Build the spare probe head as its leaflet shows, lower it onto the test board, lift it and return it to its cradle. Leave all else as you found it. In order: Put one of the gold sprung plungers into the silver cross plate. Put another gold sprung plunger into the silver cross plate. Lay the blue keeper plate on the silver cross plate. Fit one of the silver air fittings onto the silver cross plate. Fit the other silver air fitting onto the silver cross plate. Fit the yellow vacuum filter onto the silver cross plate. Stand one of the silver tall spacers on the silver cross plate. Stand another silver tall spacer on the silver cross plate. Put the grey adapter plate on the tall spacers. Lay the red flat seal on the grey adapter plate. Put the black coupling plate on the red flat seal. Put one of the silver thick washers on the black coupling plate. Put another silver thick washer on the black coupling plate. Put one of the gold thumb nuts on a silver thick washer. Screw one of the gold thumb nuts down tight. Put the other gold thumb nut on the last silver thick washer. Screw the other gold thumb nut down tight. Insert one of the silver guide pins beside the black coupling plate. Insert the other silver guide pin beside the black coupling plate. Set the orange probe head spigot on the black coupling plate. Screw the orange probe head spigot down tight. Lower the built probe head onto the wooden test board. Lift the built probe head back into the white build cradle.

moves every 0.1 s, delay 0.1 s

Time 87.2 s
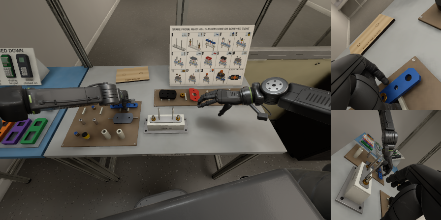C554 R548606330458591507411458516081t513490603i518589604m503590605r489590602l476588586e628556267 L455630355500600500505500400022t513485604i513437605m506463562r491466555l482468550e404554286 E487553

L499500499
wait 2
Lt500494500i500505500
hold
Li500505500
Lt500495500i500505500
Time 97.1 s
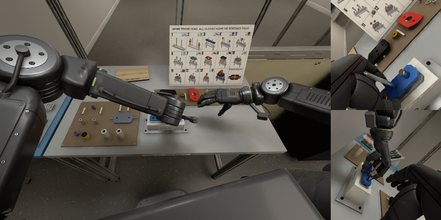C554 R548606330458591507411458516081t513490603i518589604m503590605r489590602l476588586e628556267 L507618329491600500497500400014t515480604i513442605m506463553r492466549l483468545e442539301 E487553

Lt499504500i500495500m500501506r500500503l500499503
Lt499501500i500499500m500501506r500500503
Lm499499504r500500503l500500502
L500495499t499499500m499499503r500500502
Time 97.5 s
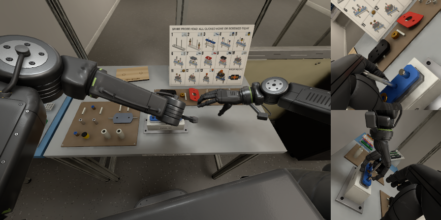C554 R548606330458591507411458516081t513490603i518589604m503590605r489590602l476588586e628556267 L507618329491600500497500400022t514485604i513436605m506464559r492466552l482468548e442539301 E487553

L500490499r500500502l500500501
L499482499m500500501
L499475499e499478496
L499468499l500500501e501467493
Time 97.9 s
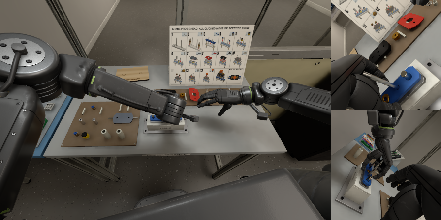C554 R548606330458591507411458516081t513490603i518589604m503590605r489590602l476588586e628556267 L507615329491600500497500400021t513484604i513437605m505463562r492466555l482468549e442538300 E487553

L499463499e501464491
L499463498e498469491
L499466498e499472490
L499473499e501475491
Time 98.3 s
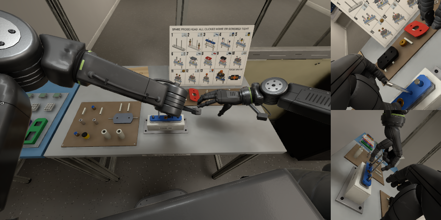C554 R548606330458591507411458516081t513490603i518589604m503590605r489590602l476588586e628556267 L507605329491600500497500400021t513484604i513437605m505464562r492466555l482468550e442528298 E487553

L499479499e503477491
L499487499e503485494
hold
hold
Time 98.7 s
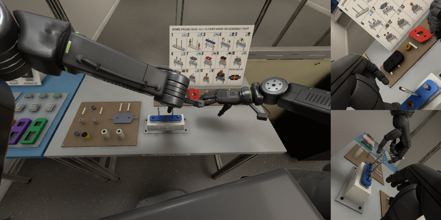C554 R548606330458591507411458516081t513490603i518589604m503590605r489590602l476588586e628556267 L507598329491600500497500400021t513484604i513437605m505464562r492466555l482468550e442520295 E487553

hold
L495498500t500498500i500503500
L489497502500500499500t500496500i500504500
L480495504t501483496i502517496m500500499r500500499l500499499
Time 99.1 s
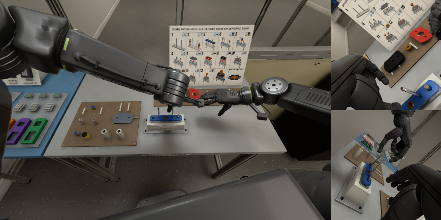C554 R548606330458591507411458516081t513490603i518589604m503590605r489590602l476588586e628556267 L507597329491600500497500400020t513484604i513438605m505464562r492466555l482468550e442520295 E487553

L471494505500501498500t500497500i500503500m500500501r500500501l500499500
L461493507t501488497i501512497m500500499r500500499l500499499
L453493510t499506502i498494502m500500501r500500501l501500501e457496486
L444493512500501499500i499495501e452497481
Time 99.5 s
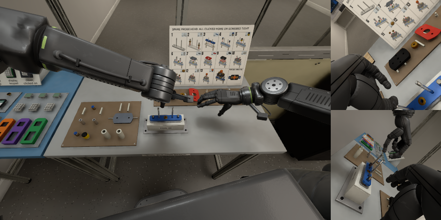C554 R548606330458591507411458516081t513490603i518589604m503590605r489590602l476588586e628556267 L499595331493600500496500400007t513475603i514447604m505464562r492466555l482467550e433519293 E487553

L437494514e447499477
L432495515500500498500e445503473
L430497515e446506470
L429500515500500498500e450509469
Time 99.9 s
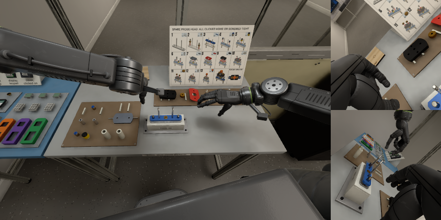C554 R548606330458591507411458516081t513490603i518589604m503590605r489590602l476588586e628556267 L481594335494600500495500400013t513479605i513442605m505464563r492466556l483467550e417519286 E487553

L429503515500501499500e454511469
L429505516e458513469
L430508516500501499500e461521471
L430511516e463528472
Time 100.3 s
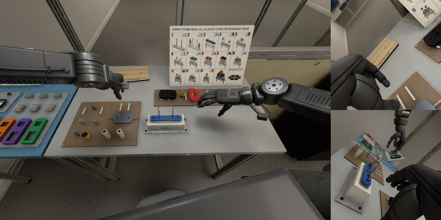C554 R548606330458591507411458516081t513490603i518589604m503590605r489590602l476588586e628556267 L458594341496600500495500400014t512479605i513442605m505464563r492466556l483467550e401522276 E487553

L430516515500500499500e468529475
L431521515501500499500e473531478
L434526514501500499500e478532482
L440533513501500499500
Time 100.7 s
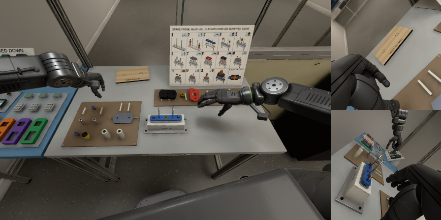C554 R548606330458591507411458516081t513490603i518589604m503590605r489590602l476588586e629556267 L436599346498600500494500400014t512479605i513442605m505464563r492466556l483467550e390530267 E487553

L447538511500500499500
L458542508500501499500
L470542506
L482538503501501499500
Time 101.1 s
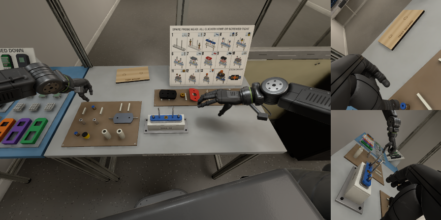C554 R548606330458591507411458516081t513490603i518589604m503590605r489590602l476588586e629556267 L418610351500600499494499400014t512479605i513442605m505464563r492466556l483467550e386540264 E487553

L491533501
L496524500
L499516500e501515504
hold
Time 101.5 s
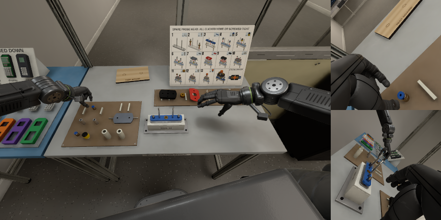C554 R548606330458591507411458516081t513490603i518589604m503590605r489590602l476588586e629556267 L414622352500600500492500400014t512479605i513442605m505464563r492466556l483467550e386546265 E487553

L500503499
hold
hold
L502504499
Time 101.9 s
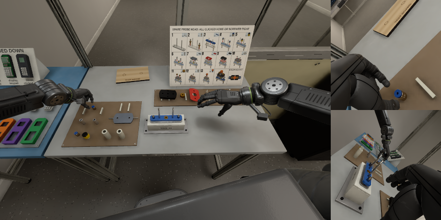C554 R548606330458591507411458516081t513490603i518589604m503590605r489590602l476588586e629556267 L413624352500600500493500400014t512479605i513442605m505464563r492466556l483467550e386549265 E487553

L504509500
L504514500
L502515500
L500514499
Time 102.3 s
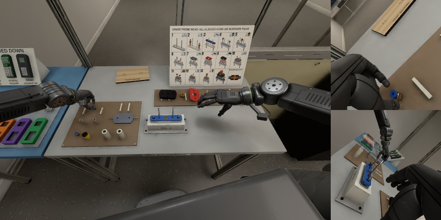C554 R548606330458591507411458516081t513490603i518589604m503590605r489590602l476588586e629556267 L414627352500600500493500400014t512479605i513442605m505464563r492466556l483467550e386550266 E487553

L500511499
hold
hold
hold
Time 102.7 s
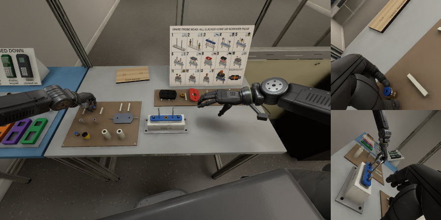C554 R548606330458591507411458516081t513490603i518589604m503590605r489590602l476588586e629556267 L415631352501600500493500400014t512479605i513442605m505464563r492466556l483467550e387552267 E487553

hold
Lt500493500i500505500
hold
Li500505500
Lt500494500i500505500
Lt500495500i500505500
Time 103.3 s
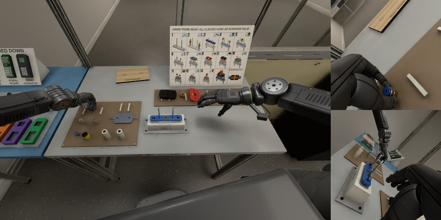C554 R548606330458591507411458516081t513490603i518589604m503590605r489590602l476588586e629556267 L415631352500600500493500400006t513473605i513446605m505464563r492466556l483467550e387552267 E487553

Lt500499499i500502499
Lt501492497i501508497m500500499r500500499l500500499
Lt502486494i503514494m500500497r500500497l500500498
Lt502481493i503517494
